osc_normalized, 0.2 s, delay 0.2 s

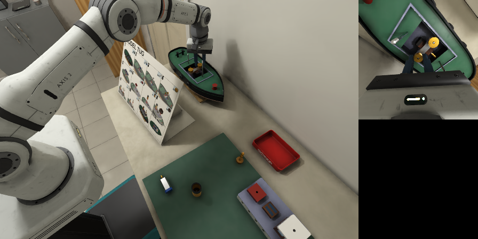R 775 159 107, 0 0 -100, -65 76 0, 24. Base. Camera 307 -386 675, 28 50 -82, 79 -60 -10

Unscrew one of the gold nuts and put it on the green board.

[0.007, -0.001, 0.000, 0.001, -0.001, 0.639, 0.75, 0.000, 0.000, 0.000]
